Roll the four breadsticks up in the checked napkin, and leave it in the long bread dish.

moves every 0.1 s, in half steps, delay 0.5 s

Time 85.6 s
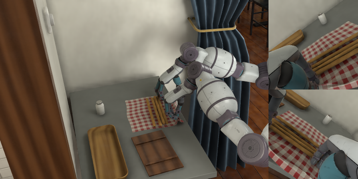C532 R522760651501600500402501480052t522522653i530594655m506594654e650750665 L524757603500600500598500519000t522451654i531436655m505442653e592733505

R500508500
R500510500
R497510499
R493508498
R486508497499500498500
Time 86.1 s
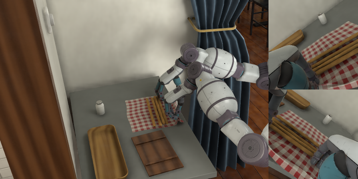C532 R522761651500600501402500480052t522522653i530594655m506594654e651750665 L524757603500600500598500519000t522451654i531436655m505442653e592733505

R479508495
R475508497i500503500
R475508497
R477508496i500504501
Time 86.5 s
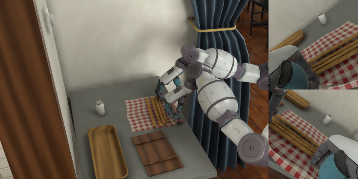C532 R522762651499600500402499480051t522522653i530593654m506594654e651750665 L525757603500600500598500519000t522451654i531436655m505442653e592733505

R484508497i500504501
R491508499t500503500i500504501
Rt500505500m501501501
R496508500i500500501m500500501
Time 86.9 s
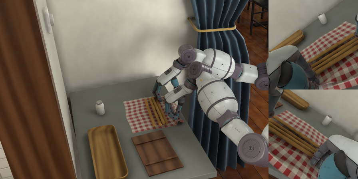C532 R518762650499600500402499480050t522522653i530592654m506594654e648750664 L525757603500600500598500520000t522451654i531436655m505442653e592733505

Rt500509500i500497500m500498500
Rt501510499i500494499m500497499
hold
Rt501500500i500502500m500502500
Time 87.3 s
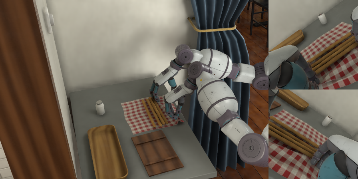C532 R515762650500600500402499480056t521517653i530594655m506594654e645749663 L525757603500600500598500519000t522451654i531436655m505442653e592733505

Rt500498500i500505500
Rt500496501i500506501
Ri500505500
Ri500504501
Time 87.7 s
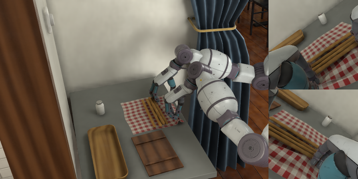C532 R514762650500600500402500480050t521522653i530592655m506593654e644749663 L524757603500600500598500520000t522451654i531436655m505442653e592733505

Rt500496500
Rt500495500
hold
Rt500502500i500498500m500498500
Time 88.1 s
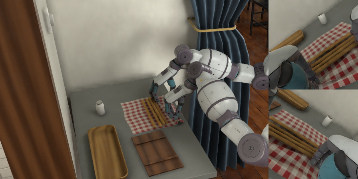C532 R514762650500600500402500480049t522524653i530593654m506594654e644749663 L524757603500600500598500520000t522451654i531436655m505442653e592733505

R503510501t500505500i500495500m500495500
R507508502i500494500
Rt500505500i500494500m500495500
Rt500505500i500494500m500495500
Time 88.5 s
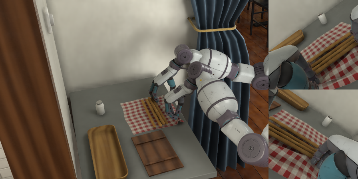C532 R514762650500600500402500480053t521522653i530596655m506594654e644749663 L525757603500600500598500520000t522451654i531436655m505442653e592733505

R501510502i500494500m500495500
Rt500505500i500494500m500495500
Rt500505500i500494500m500495500
R501508502t500506500i500494500m500495500
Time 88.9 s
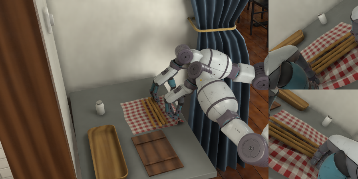C532 R515762650499600500402499480048t521523653i530593655m506590654e645749663 L524757603500600500598500519000t522451654i531436655m505442653e592733505

Rt500506500i500494500m500495500
R501510502t500506499i500493499m500495500
Rt500507499i500493499m500495500
Ri500494500m500495500
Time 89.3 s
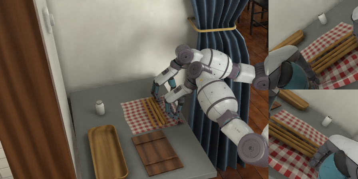C532 R515762650500600500402500480039t521526654i530586655m506585654e645749663 L525757603500600500598500520000t522451654i531436655m505442653e592733505

R498508501t500506500i500496500m500495500
Rt500506500i500496500m500495500
Rt500505500i500495500m500495500
R501510502t500506500i500495500m500495500
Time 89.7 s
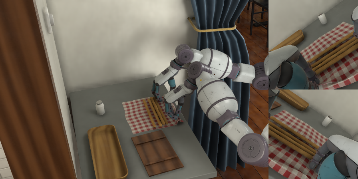C532 R515762650500600500402500480029t521530654i530579655m506578654e645749663 L524757603500600500598500520000t522451654i531436655m505442653e592733505

Rt500507500i500495500m500495500
R500510500t500507500i500494500m500495500
Rt500508499i500495500m500495500
R498510501t500509499i500494500m500495500
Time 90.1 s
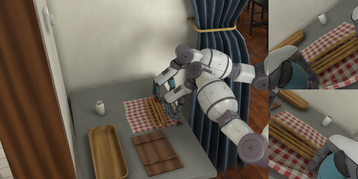C532 R515762650500600500402500480018t521535653i530573655m506572654e645749663 L524757603500600500598500520000t522451654i531436655m505442653e592733505

Rt500509499i500495499m500496500
Rt500508499m500497500
Rt500508499
Rt500509499
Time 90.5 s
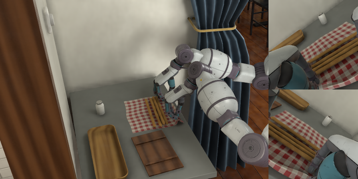C532 R516762650500600500402500480009t521538654i530567655m506566655e645749663 L525757603500600500598500519000t522451654i531436655m505442653e592733505

hold
Rt500509499
Rt501509498i500496499m500498499
Rt502520493i499488495m500495497
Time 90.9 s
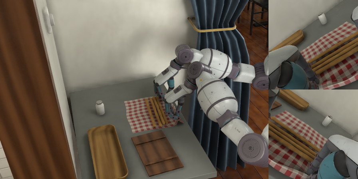C532 R515762650500600500402500480000t521543654i530562655m506561655e645749663 L525757603500600500598500520000t522451654i531436655m505442653e592733505

Rt504531488i499480492m501491495
Rt504536484i498477489m501490494
R499508503t505535485i500477490
hold
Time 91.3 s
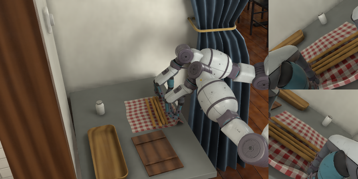C532 R515761650500600500402500480000t521546655i530563655m506561655e645749663 L525757603500600500598500520000t522451654i531436655m505442653e592733505

hold
R498496501 L498498501
R497484499 L496496500
R496474500 L496496500
